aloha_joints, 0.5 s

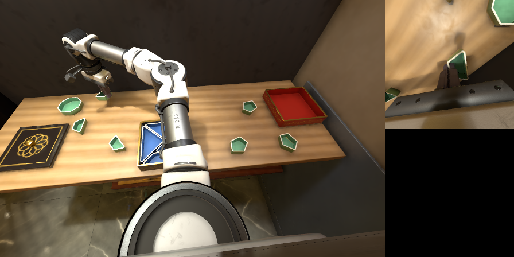R joints 3 94 -89 63 -87 93 -87, 812 310 70, 0 0 -100, 55 84 0, 2. Torso joints 605. Base. Head -6 54. Camera 243 -7 547, 59 -6 -81, -10 -99 0
[0.052, 1.647, -1.556, 1.094, -1.513, 1.619, -1.516, 0.02, 0.605, 0.000, 0.000, 0.000, -0.104, 0.942]

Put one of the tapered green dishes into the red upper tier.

[0.050, 1.648, -1.556, 1.093, -1.513, 1.619, -1.516, 0.00, 0.605, 0.000, -0.072, 0.000, -0.103, 0.942]
